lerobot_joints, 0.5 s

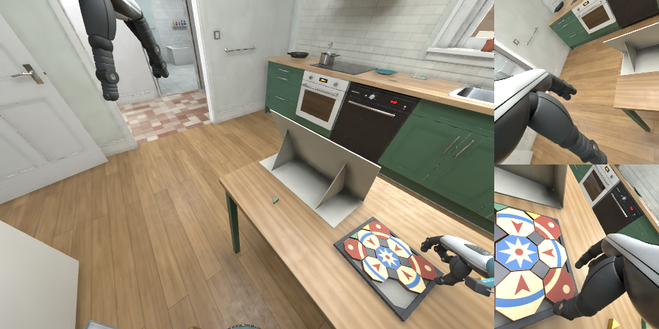R joints -13 46 23 123 43 -72 16, 396 -441 51, 0 0 -100, 99 -11 0, 43, tips 15 7 124, 15 86 125, 6 44 68. L joints 122 50 -56 114 92 -115 61, 401 236 468, 0 0 -100, -100 0 0, 96, tips 15 12 123, 21 -106 124, 4 -106 125. Torso joints 298. Base. Camera 154 16 541, 73 14 -67, 19 -98 0
{"right_j1.pos": -13.5, "right_j2.pos": 46.2, "right_j3.pos": 23.4, "right_j4.pos": 122.8, "right_j5.pos": 42.7, "right_j6.pos": -71.7, "right_j7.pos": 16.2, "right_grip.pos": 45, "right_thumb_x.pos": 15.4, "right_thumb_y.pos": 7.0, "right_thumb_z.pos": 124.4, "right_index_x.pos": 14.9, "right_index_y.pos": 86.0, "right_index_z.pos": 125.5, "right_middle_x.pos": 6.1, "right_middle_y.pos": 43.6, "right_middle_z.pos": 67.7, "left_j1.pos": 122.5, "left_j2.pos": 50.3, "left_j3.pos": -56.3, "left_j4.pos": 113.6, "left_j5.pos": 92.4, "left_j6.pos": -115.3, "left_j7.pos": 61.4, "left_grip.pos": 100, "left_thumb_x.pos": 15.2, "left_thumb_y.pos": 12.0, "left_thumb_z.pos": 123.1, "left_index_x.pos": 21.2, "left_index_y.pos": -105.7, "left_index_z.pos": 124.2, "left_middle_x.pos": 4.1, "left_middle_y.pos": -106.2, "left_middle_z.pos": 125.3, "t1.pos": 298.3, "forward.pos": 0.0, "left.pos": 0.0, "turn_left.pos": 0.0}

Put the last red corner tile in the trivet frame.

{"right_j1.pos": -18.0, "right_j2.pos": 49.7, "right_j3.pos": 37.6, "right_j4.pos": 108.9, "right_j5.pos": 56.2, "right_j6.pos": -68.2, "right_j7.pos": 1.1, "right_grip.pos": 47, "right_thumb_x.pos": 15.3, "right_thumb_y.pos": 6.1, "right_thumb_z.pos": 124.4, "right_index_x.pos": 14.9, "right_index_y.pos": 88.3, "right_index_z.pos": 125.5, "right_middle_x.pos": 6.1, "right_middle_y.pos": 43.3, "right_middle_z.pos": 73.9, "left_j1.pos": 122.5, "left_j2.pos": 50.3, "left_j3.pos": -56.3, "left_j4.pos": 113.6, "left_j5.pos": 92.4, "left_j6.pos": -115.3, "left_j7.pos": 61.4, "left_grip.pos": 100, "left_thumb_x.pos": 15.2, "left_thumb_y.pos": 12.0, "left_thumb_z.pos": 123.1, "left_index_x.pos": 21.2, "left_index_y.pos": -105.7, "left_index_z.pos": 124.2, "left_middle_x.pos": 4.1, "left_middle_y.pos": -106.2, "left_middle_z.pos": 125.3, "t1.pos": 298.2, "forward.pos": -0.1, "left.pos": -0.2, "turn_left.pos": 0.0}
